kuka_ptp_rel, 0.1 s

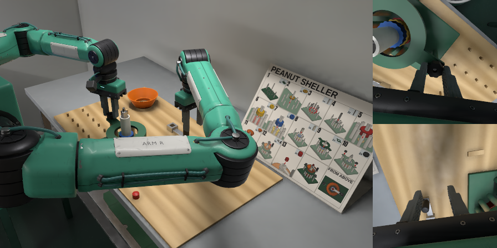R joints 81 37 -76 93 -98 98 -28, 631 -190 131, 0 0 -100, -99 14 0, 45. L joints 84 29 -84 111 86 -95 -83, 505 60 127, 0 0 -100, -26 96 0, 27. Torso joints 630. Camera -71 -777 723, 63 55 -54, 66 -75 1

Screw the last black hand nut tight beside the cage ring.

L: PTP_REL {A1 0.03, A2 -0.03, A3 -0.03, A4 -0.03, A5 0.03, A6 -0.02, A7 -8.56}
L: GRIP(23.4)
